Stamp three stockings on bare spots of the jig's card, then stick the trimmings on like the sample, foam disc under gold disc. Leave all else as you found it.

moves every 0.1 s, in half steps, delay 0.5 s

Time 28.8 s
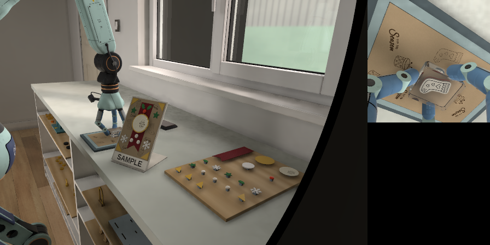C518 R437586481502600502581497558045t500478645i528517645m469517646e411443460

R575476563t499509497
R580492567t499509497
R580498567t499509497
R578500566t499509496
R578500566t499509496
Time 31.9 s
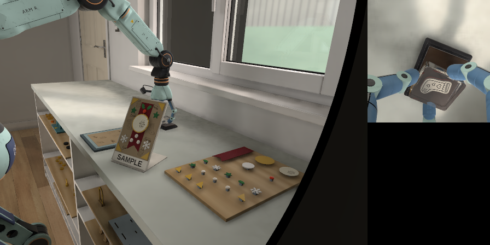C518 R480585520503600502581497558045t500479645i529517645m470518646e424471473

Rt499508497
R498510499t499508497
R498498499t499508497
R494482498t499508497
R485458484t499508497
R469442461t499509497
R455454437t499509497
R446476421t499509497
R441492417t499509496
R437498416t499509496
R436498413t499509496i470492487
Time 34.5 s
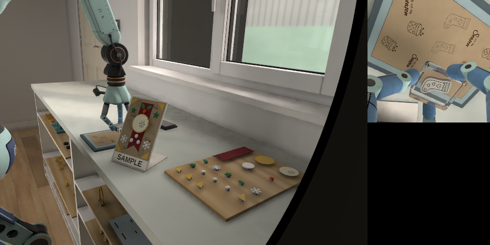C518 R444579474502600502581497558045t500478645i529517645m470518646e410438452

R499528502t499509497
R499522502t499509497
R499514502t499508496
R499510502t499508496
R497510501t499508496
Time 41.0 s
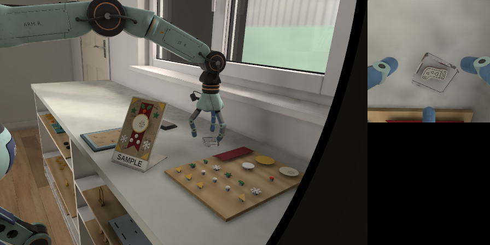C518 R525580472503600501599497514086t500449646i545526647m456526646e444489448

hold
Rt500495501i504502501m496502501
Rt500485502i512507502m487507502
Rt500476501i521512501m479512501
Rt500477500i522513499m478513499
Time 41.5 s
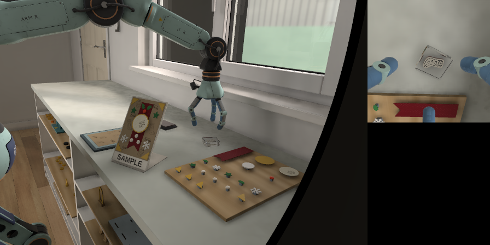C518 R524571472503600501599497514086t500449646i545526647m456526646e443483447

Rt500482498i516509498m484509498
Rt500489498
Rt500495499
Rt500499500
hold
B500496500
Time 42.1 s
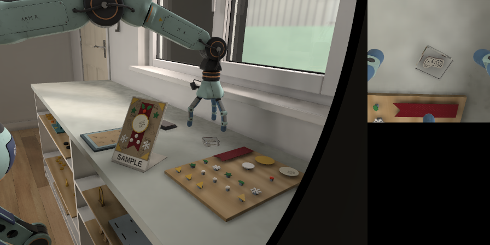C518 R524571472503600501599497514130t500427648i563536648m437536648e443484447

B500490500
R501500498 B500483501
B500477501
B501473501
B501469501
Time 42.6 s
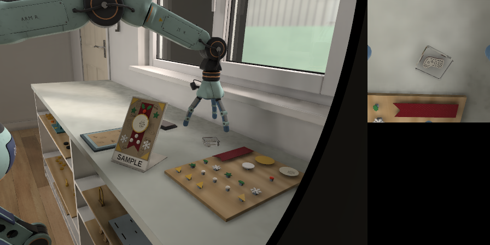C518 R524571472503600501599497514142t500417647i571541647m429541647e443484447

B501467501
B500468501
B500469502
B500472502
B501476501
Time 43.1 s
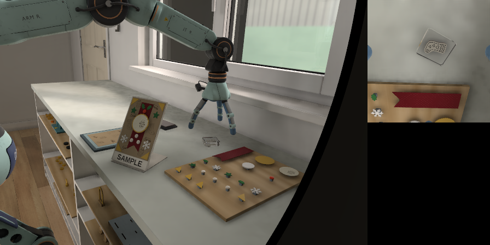C518 R529571464503600501599497515142t500418647i571541647m429541647e448483439

B501482500
B500489500
hold
hold
hold
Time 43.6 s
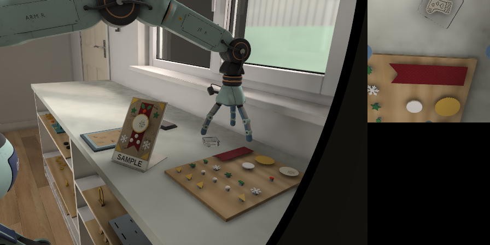C518 R539571450503600501599497515142t500418647i571541647m429541647e458483425

hold
hold
hold
hold
R491504495500512500500t500506500i495497500m506497500
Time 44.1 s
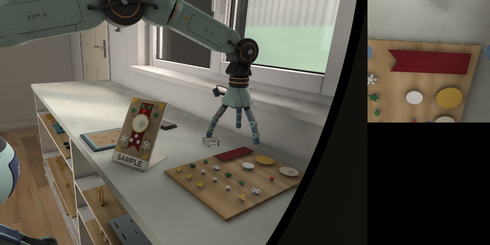C518 R542571446503600501599497515142t500418647i571541647m429541647e461483421

R479508486500526500500t500512500i489494500m511494500
R464514476502536501500m510494500
R448520467501542503500t500509499i491495499m509494499
R433526457499546502500t500506500i491495500m509494500
R425528448499550502500t500506500i490494500m510494500
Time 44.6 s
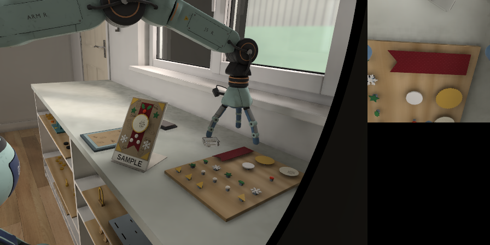C518 R542571446503600501599497515142t500418647i571541647m429541647e461483421

R428522440501552503500t500506500i489494500m511494500
R434516436501554503500t500507500i490494500m510494500
R440512430499554502500t500507500i490494500m510494500
R449510424499554502500t500508500i490494499m511494499
R456506427499554502500t500508500i490494496m511494495
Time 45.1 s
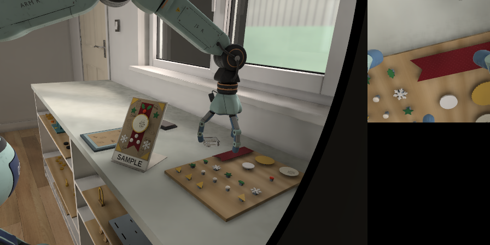C518 R530576439502600501598498481117t500432647i557533647m443533647e456470418

R463502438499550502500t500509500i490494492m511494491
R471500449499546502500t500509500i488493487m511494487
R480498461499542502500t500510498i490494489m510495490
R486500474499536502500t500512493i490495494m509495495
R492502482499530502500t500512489i492496498m507496498
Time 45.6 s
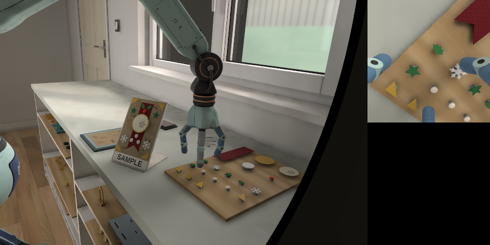C518 R513580420502600501576499435087t500442647i542524647m458524647e451456411

R496502492499518502500t500512488i495497500
Rt500511492i497498500
Rt500508496
Rt500507499
Rt500500502i499499500
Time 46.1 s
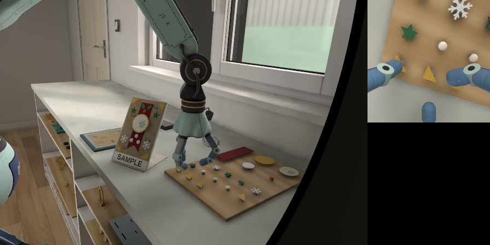C518 R506581407501600500542500409052t500458645i526515633m475515633e449452405

Rt500499500i491495495m509495495
R500502500t500502499i500500499m501499500
R500512500m499500501
R497522501i504503502
R499530502
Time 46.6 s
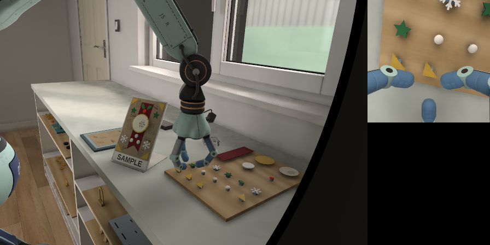C518 R505581406500600500534500406034t500473633i520512633m479512632e449452405

R500534500
R500528500
R500516500
R500506500
hold
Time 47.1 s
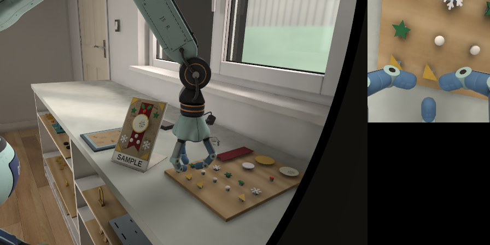C518 R505583406500600500534500406030t500476632i519511632m481511632e450453405

hold
hold
Rt500506500i496497500m504498500
hold
Rm504498500
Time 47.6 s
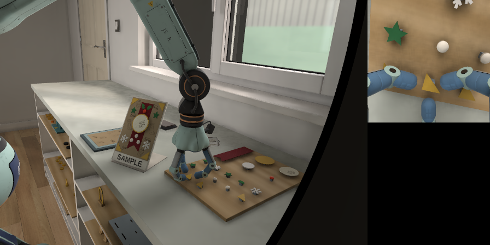C518 R505589406500600500534500406031t500476632i520512632m480511633e453457405

Rt500504500i496498500m504498500
Ri496498500m504498500
Rt500503500i496498500m504497500
Rt500504500i496497500m504497500
Rt500504500i496497500m504497500
Rt500504500i496498500m505498500
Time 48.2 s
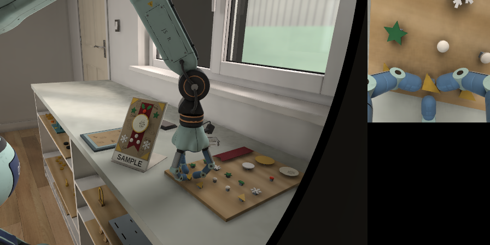C518 R505589406500600500534500406021t500482632i516509632m483509633e453457405

Rt500499500i498499500m505498500
Rt500501499i498499498m503499498
hold
Rt500503499i497498498m502499497
hold
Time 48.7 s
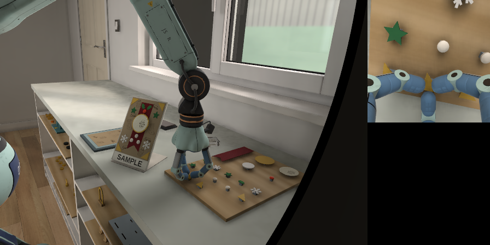C518 R505589406500600500534500406010t500487633i511506633m489506633e453457405

Rm502499499
hold
hold
hold
hold
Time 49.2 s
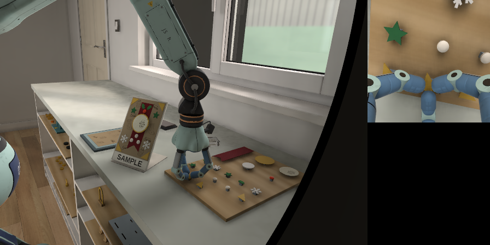C518 R505589406500600500534500406009t500487633i511506633m490506633e453457405

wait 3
R499500502
R501498503
hold
R500498500
R500496500
R502484501
R504474508
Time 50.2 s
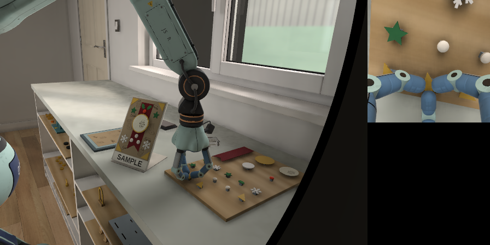C518 R505589406500600500534500406009t500487633i511506633m490506633e453457405

R509470535
R515472565
R522480587
R523492595
R519496600
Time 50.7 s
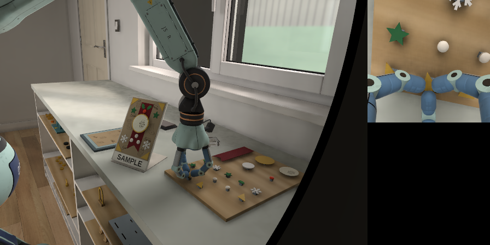C518 R505587407500600500534500406009t500487633i511506633m490506633e452456405

R512496598
R500498600
R488500600501498498500
R476502597
R463502591502498501500
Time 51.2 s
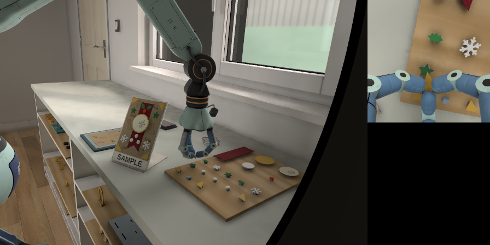C518 R510581425500600500534500406009t500487633i511506633m490506633e450456414

R451500584
R439498580
R427498572
R420500563500498500500
R410502555
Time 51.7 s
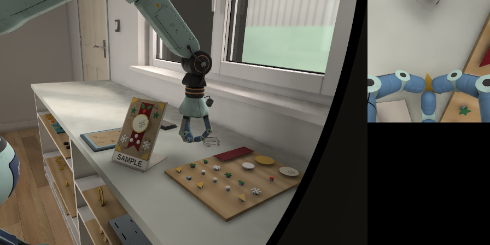C518 R508581452500600499535499406009t500487633i511506633m490506633e448461427

R402504548
R397506539
R395504532502498501500
R398502523
R400502517
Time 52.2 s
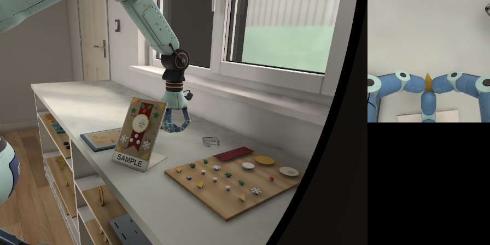C518 R490581473500600500536500407009t500487633i511506633m490506633e440457438

R402500512
R401500505499498502500
R399498498
R396498492
R400498488
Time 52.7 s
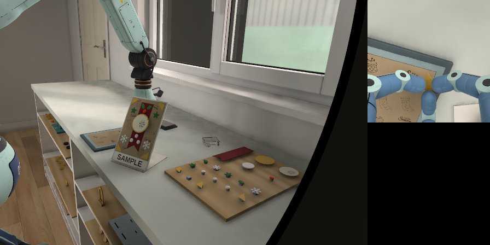C518 R462582483501600500537500407009t500487633i511506633m490506633e427450444

R411498487
R423506489
R439518493
R463532497
R482536498500498500500
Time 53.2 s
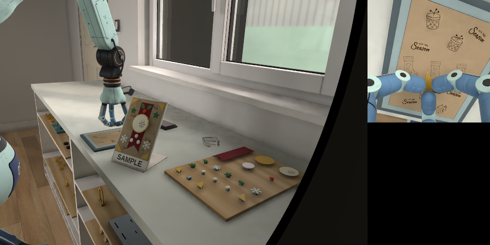C518 R434582484501600500538500408009t500487633i511506633m490506633e415443447

R494530498
R499518497
R501510498
hold
R500500500
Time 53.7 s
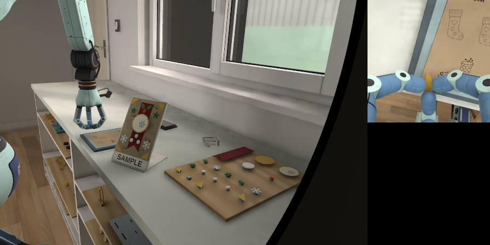C518 R416585482500600500538500408009t500487633i511506633m490506633e408442450

hold
hold
R501502503
R501504503
R502506501
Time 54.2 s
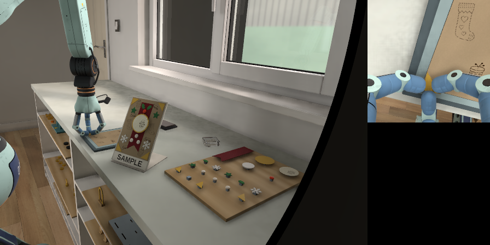C518 R415590481501600500539500408009t500487633i511506633m490506633e409445453

R502506501
hold
R500504500
hold
hold
R500500500
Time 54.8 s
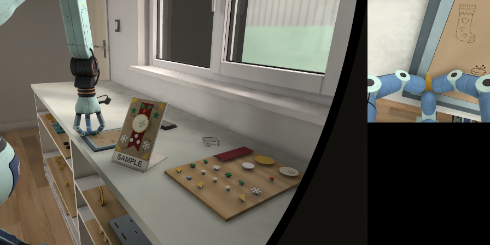C518 R415591482500600500539500408009t500487633i511506633m490506633e409446454

hold
hold
hold
Rm501499499
Rt500501499i499499499m501500500
Rt500499500i501500500m499500500
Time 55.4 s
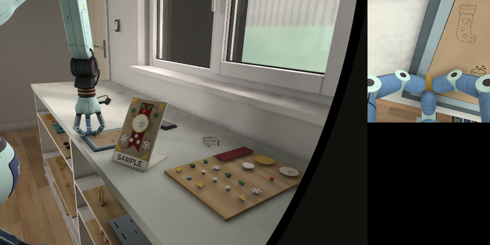C518 R415591482501600500539500408009t500487633i511506633m490506633e409446454

Rt500497500i503502500m497502500
Rt500495500i504503500m496503500
Rt500496500
Rt500498500i502501500m497502500
hold
hold
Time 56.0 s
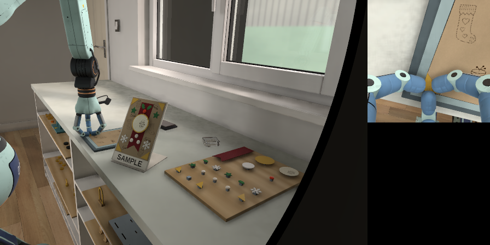C518 R415591482501600500539500408010t500487633i511506633m490506633e409446454

hold
hold
R499496502
R499494502
hold
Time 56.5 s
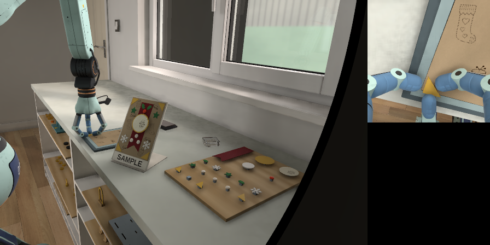C518 R415591482501600500539500408019t500482633i515509633m485509633e409446454

R500498500
hold
hold
Rt500505499i496498499m503498499
R498500499t500506499i495497499m505497499
Rt500506500m505497500
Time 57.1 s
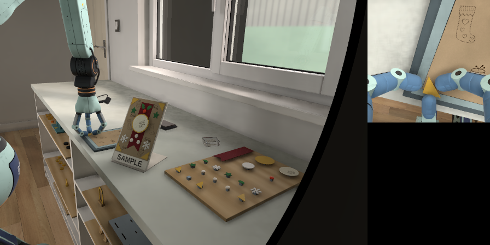C518 R415590482501600500539500408019t500482633i515509633m485509633e409446454

R498500499t500504500i496497500m504497500
R497500497t500499500i500500501m504497500
R497500497t500500499i498499499m501499499
R496500499
Ri498499498
R498504499
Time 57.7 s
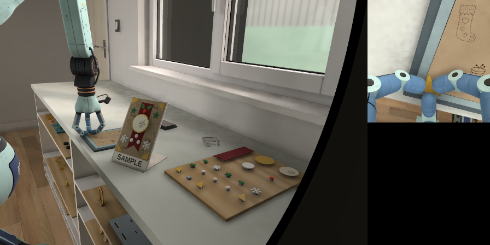C518 R415590482501600500539500408010t500488632i511506632m489507632e409445453

R501506498
R501508498
R498508499
R498508499
R501508498
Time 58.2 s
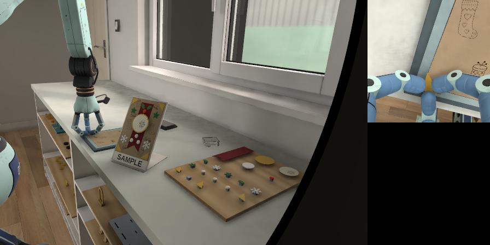C518 R414590481501600500539500408009t500487633i511506633m489506633e408445453

R501508498499500502500
hold
hold
hold
R500502500
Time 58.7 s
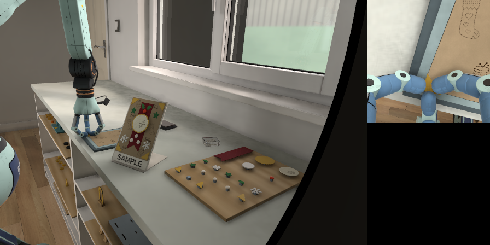C518 R414592481501600500539500408010t500487632i511507632m489506632e409446454

R500498500
R500498500
hold
hold
Ri500499500
Rt500500499i500500499
